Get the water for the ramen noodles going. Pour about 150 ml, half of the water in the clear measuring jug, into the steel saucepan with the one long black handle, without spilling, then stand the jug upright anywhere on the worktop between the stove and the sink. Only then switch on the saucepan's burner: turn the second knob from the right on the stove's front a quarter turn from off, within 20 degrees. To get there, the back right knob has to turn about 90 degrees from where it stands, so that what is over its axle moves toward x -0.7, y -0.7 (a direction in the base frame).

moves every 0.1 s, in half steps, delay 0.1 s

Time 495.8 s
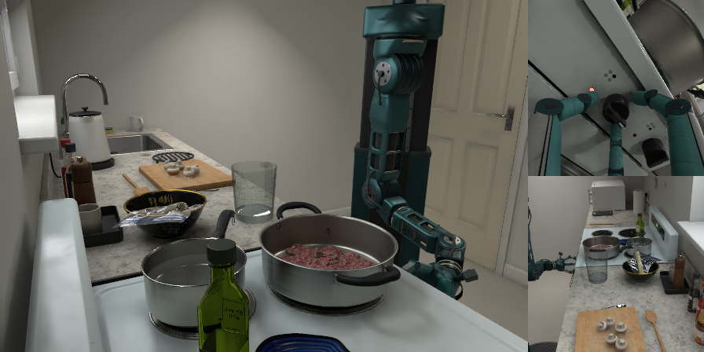C515 R569615438411500454458461582056t500464652i531518652m468518652e584588535

R507500504
R511498506502500501500
R514498508
R518498509502500501500
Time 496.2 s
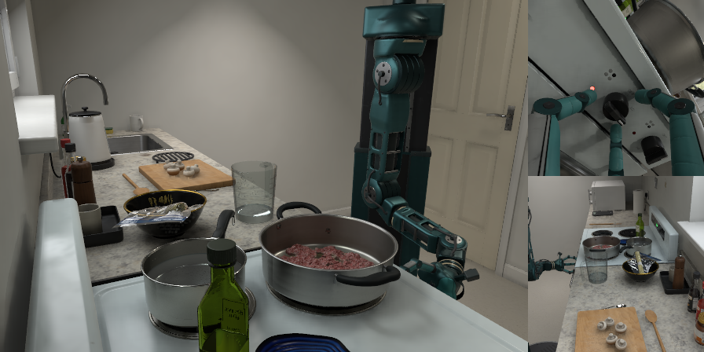C515 R571615439411500455458461582061t500461653i533519652m466519652e584588535

R521498511
R523498512502500501500
R527498512504500502500
R529498513
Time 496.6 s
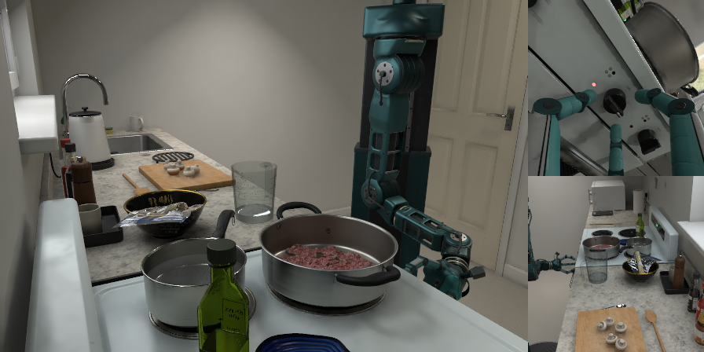C515 R575615441411500454458460581061t500461653i533519652m466519652e584588535

R529498513502500501500
R529498513502500501500t500497500i503502500m497502500
R531496514504500502500
R530496516
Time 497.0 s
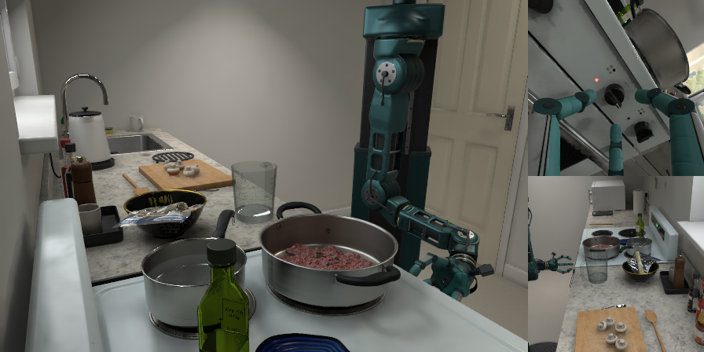C515 R581614444411500454458458581063t500460653i534520652m466520652e584588533

R528498515504500502500t500496500i504502500m496502500
R528498515t500497500i503501500m498501500
R526496514504502502500t500494500i505503500m495503500
R525496513t500498500i502501500m498501500
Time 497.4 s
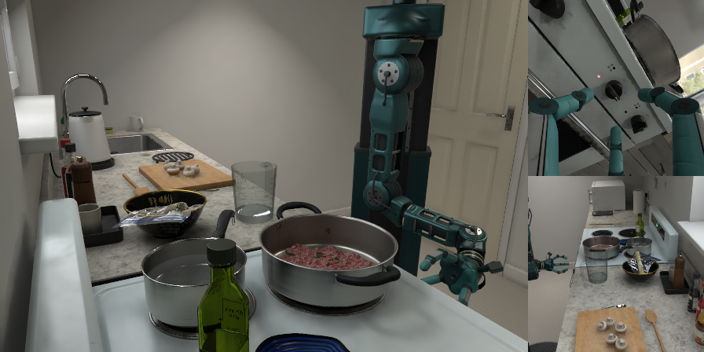C515 R587614447411500454459456579072t500456653i538522652m462522652e584588532

R522498510502500501500t500494500i506503500m494504500
R520498509t500498500i503501500m497502500
R516498508502500501500t500493500i507504500m493504500
R512498507t500498500i502501500m498501500
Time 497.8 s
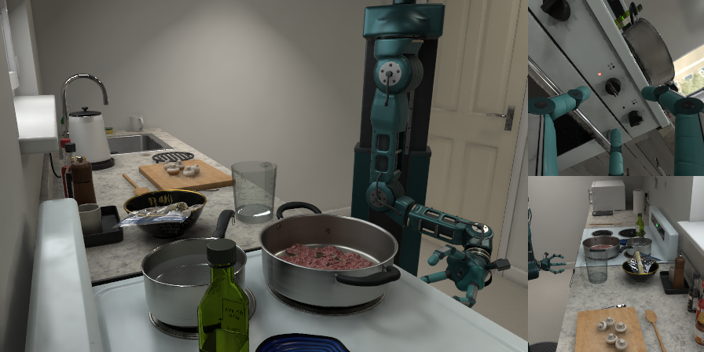C515 R591613450411500454459454579081t500451653i542524652m458524652e586588530

R509500505t500493500i506503500m494503500
R505500503t500494500i505503500m495503500
hold
hold
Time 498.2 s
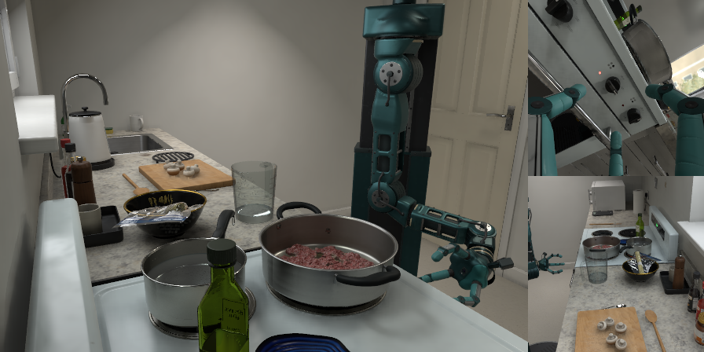C515 R594613451411500454459453579096t500444653i548528652m452528652e586588530

hold
hold
hold
hold
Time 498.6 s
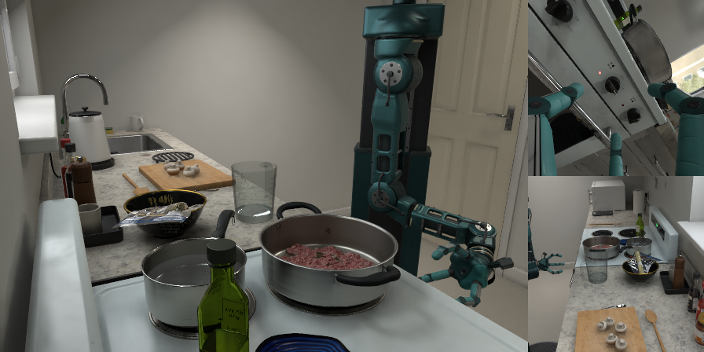C515 R594613451411500454459454579100t500442653i550529652m450529652e586588530

hold
hold
hold
hold
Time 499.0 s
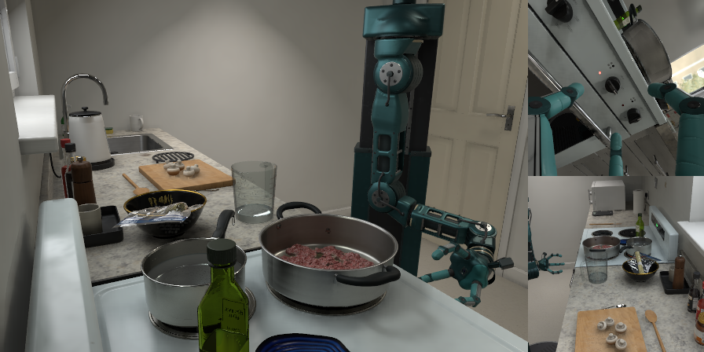C515 R594613451411500454459454579100t500442653i550529652m450529652e586588530

done
